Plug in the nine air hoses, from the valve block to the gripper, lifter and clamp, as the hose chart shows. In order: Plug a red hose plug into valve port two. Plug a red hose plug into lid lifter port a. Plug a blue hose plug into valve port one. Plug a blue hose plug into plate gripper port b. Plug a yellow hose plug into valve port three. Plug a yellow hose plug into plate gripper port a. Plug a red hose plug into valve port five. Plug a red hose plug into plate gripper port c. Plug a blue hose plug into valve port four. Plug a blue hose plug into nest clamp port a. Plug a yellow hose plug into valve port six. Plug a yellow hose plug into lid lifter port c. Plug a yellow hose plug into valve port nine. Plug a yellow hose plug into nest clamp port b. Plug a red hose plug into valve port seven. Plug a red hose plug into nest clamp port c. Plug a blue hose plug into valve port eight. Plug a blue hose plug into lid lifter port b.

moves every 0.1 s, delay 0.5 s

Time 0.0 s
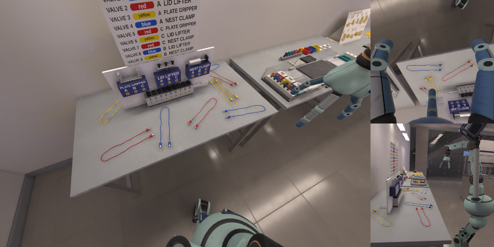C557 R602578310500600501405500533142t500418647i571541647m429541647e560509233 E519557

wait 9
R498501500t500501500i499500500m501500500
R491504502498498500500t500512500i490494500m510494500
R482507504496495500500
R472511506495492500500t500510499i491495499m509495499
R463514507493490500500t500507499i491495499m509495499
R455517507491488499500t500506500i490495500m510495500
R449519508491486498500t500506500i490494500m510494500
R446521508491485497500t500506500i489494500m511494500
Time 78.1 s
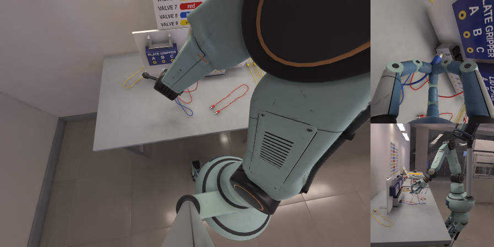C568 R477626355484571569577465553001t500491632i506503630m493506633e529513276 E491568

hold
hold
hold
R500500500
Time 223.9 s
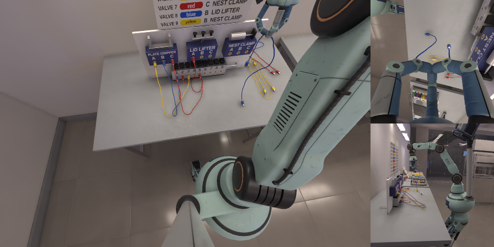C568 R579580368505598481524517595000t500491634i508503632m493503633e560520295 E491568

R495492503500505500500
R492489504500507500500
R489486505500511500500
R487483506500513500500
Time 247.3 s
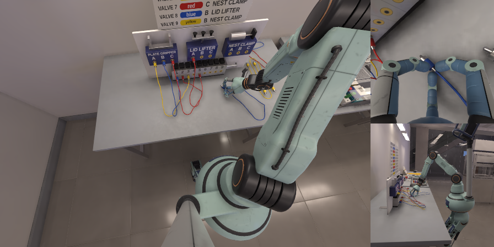C568 R566664373456579543557562445011t500487633i512507632m489507633e575538311 E491568

Ri496498496m506497496
R500501500t500504498i495497496m506497496
R500502500i494497495m507496495
Rt500504499i493497495m508496495
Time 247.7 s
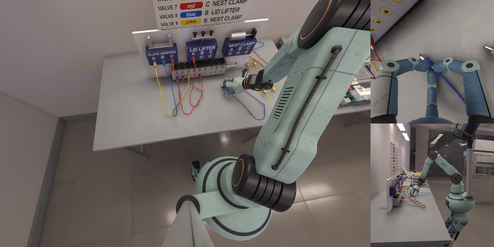C568 R566665373455579543557562445008t500485632i509505633m491504633e575538311 E491568

hold
hold
hold
R500496500t500504499i489496491m510495491
R500492501i488495491m511495491
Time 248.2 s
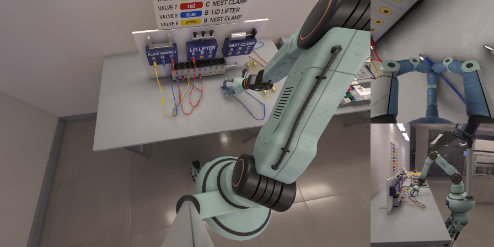C568 R566665373455579543556562445006t500487630i509504632m491504632e575538312 E491568

R500489501t500506498i489495492m511495492
R499486500t500505498i488495492m512495492
R496483497499503503500t500505497i488495491m513495491
R491484494498507506500t500503499i491496494m510496494
R485486492498511508500
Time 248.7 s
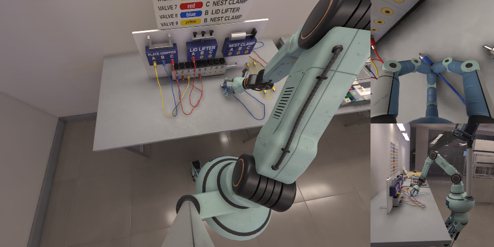C568 R566664373455579543557562445002t500490630i508503631m492502631e575538311 E491568

R478489491498513510500
R470492490498515512500i490496493m510496493
R464495491498517513500
R461497492499517513500
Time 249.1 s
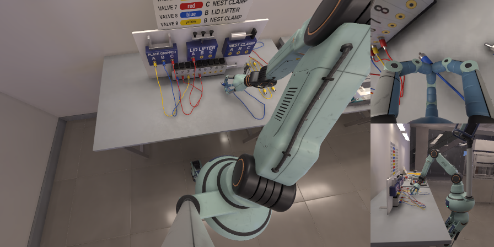C568 R565657372455578544553563443001t500491630i508503632m492502632e574533308 E491568

R459497493499516512500
R459497493499514510500
R460497493499513508500
R461499494499513507500
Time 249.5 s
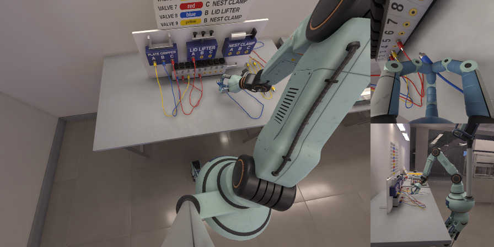C568 R554653369453572551529568432001t500491630i508503633m493502633e569529304 E491568

R463500497499512506500
R470505509499509504500
R477510520500507503500
R485512525500504502500
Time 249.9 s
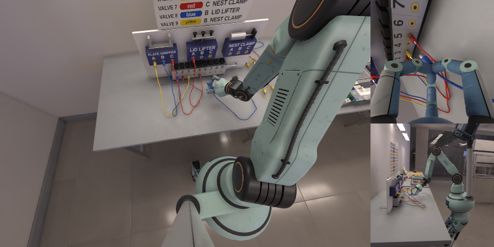C568 R536651366454565561501569427001t500491630i508503633m493502633e560527304 E491568

R491510524t500505498i489496492m512495492
R496507518t500506497i487495491m513495491
R498505512t500505497i489495491m512495491
R499503507t500505497i488495491
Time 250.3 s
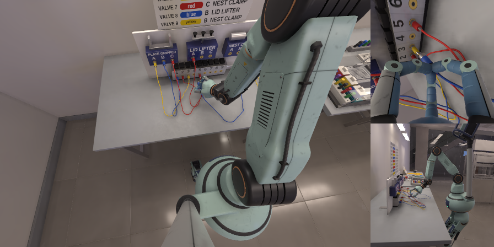C568 R522652368460562567484567428001t500491630i508503633m492502633e548528306 E491568

R500501502500501500500t500504498i489496493m511495492
hold
Ri489496492
R500500501t500505497
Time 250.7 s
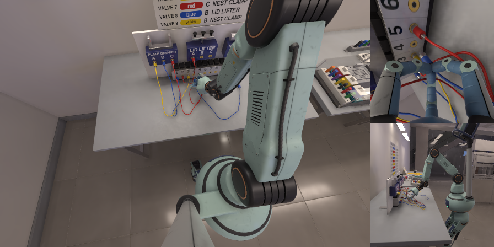C568 R518656377460562568481567428001t500492631i508503633m493502633e545534311 E491568

R500500504500499500500
R500499506499498499500
R500498507498497499500
R500498508498498500500
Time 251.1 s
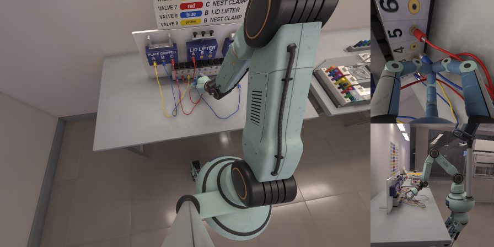C568 R518657378461562568481567428001t500492631i508503633m493502634e544535311 E491568

R500500507499499500500
R499500506
R499500506
R499500506
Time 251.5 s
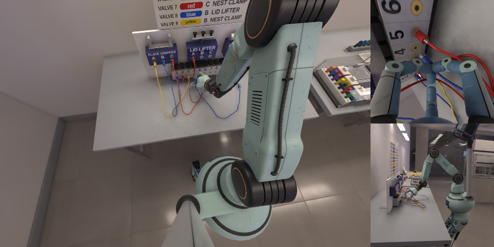C568 R518657380460563567483566427000t500492631i508503633m493502634e545535312 E491568

R499500506
R498500507
R498500509t500505497i488494491m513494491
R498499510t500506496i487493489m514493489
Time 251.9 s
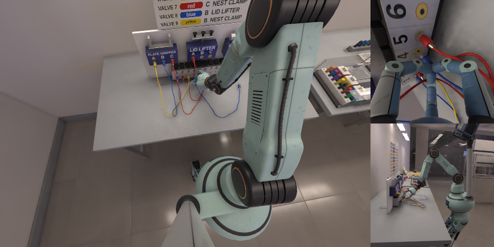C568 R517656382459564565484565426000t500492631i508503633m493502634e545535312 E491568

R498499512t500506496i485492489m515492488
R498500513t500506496
R498500513
R498500511
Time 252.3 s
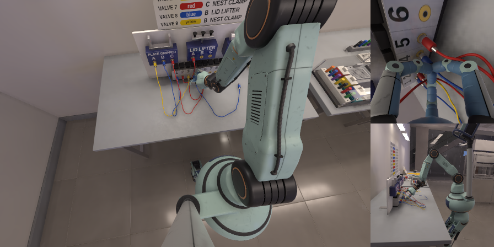C568 R517657385459564565484565426000t500493631i508504633m493503634e545536313 E491568

hold
hold
R498500507
R499500502
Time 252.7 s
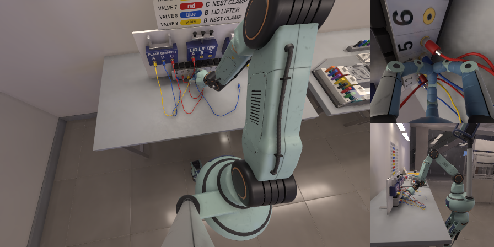C568 R517656387459564565484565426000t500494630i508505633m492504633e545536314 E491568

R500501499i485491488
R500501497
hold
R500500498t500507495
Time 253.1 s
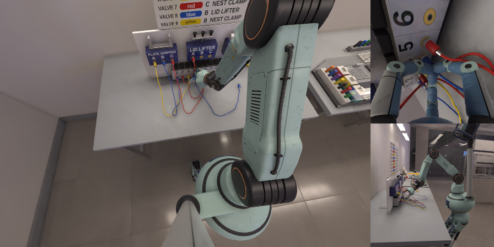C568 R517656387459564565484565425000t500494630i508505633m492505633e545536314 E491568

hold
hold
Rt500506496i487494489m513494489
R500500499t500499499i496499494m504499494
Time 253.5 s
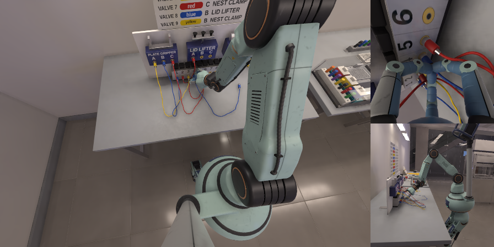C568 R517656386459564565484565426000t500493631i508503634m493503634e545536313 E491568

Rt500491501i506505498m494505498
Rt500488502i509507499m490507499
Ri511508501m489508501
Ri509506501m493505501
R500500501i507504501m498502500
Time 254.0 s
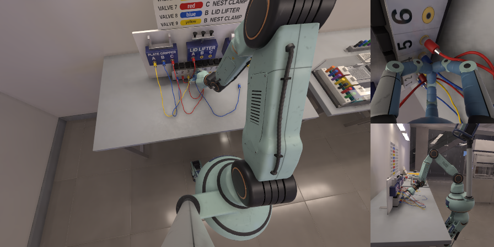C568 R517656386459564565484565426000t500492631i508503634m493503634e545536312 E491568

hold
hold
Ri501501500
hold
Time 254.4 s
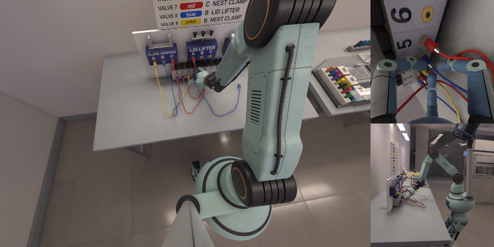C568 R517656385459564565484565426022t500481633i516509632m484509632e545536313 E491568

R500500501i499500500
R500499500i499499500
R501498499i498498500
R501495497i498498500
R501492494i498498500
R501490492i498498500
R501490491i499499500
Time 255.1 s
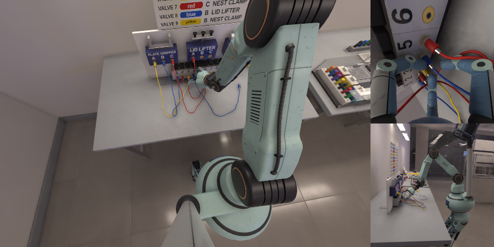C568 R517656386459564565484565426027t500480633i520512633m483510632e545536313 E491568

R501492493
hold
hold
R500500500
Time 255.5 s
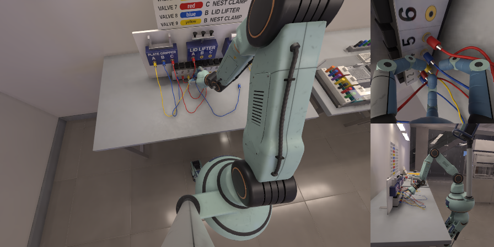C568 R517654384459564565484565426025t500480633i518511633m483510632e545534311 E491568

hold
R501497495
R502493487
R506489477
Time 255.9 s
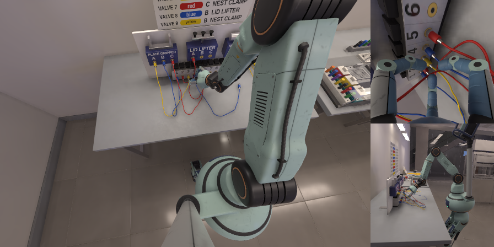C568 R517651381459564565484565426024t500480633i517510633m483510632e546531308 E491568

R511487470500500499500
R523488471499501496500
R539491480499503493500
R552495491499504491500
R557499499498505490500
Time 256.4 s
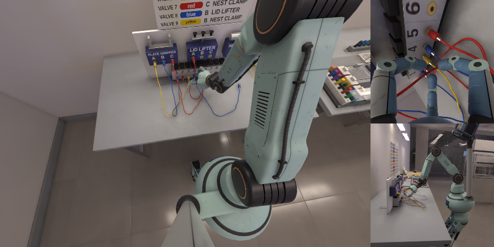C568 R518650378459564565484565426024t500480633i517510633m483510632e546529306 E491568

R557500502497506489500
R557499502497506488500
R558498499497505488500
R559497496497505489500
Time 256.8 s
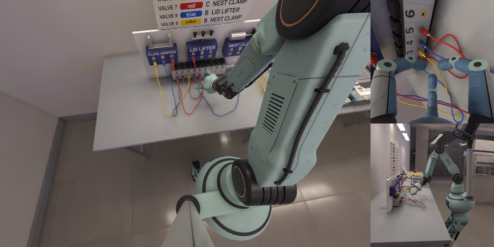C568 R528645367464566566486566426024t500480633i517510633m483510632e550521298 E491568

R555498495497506490500
R549500494497505490500
R540504497497504492500
R530510501498504494500
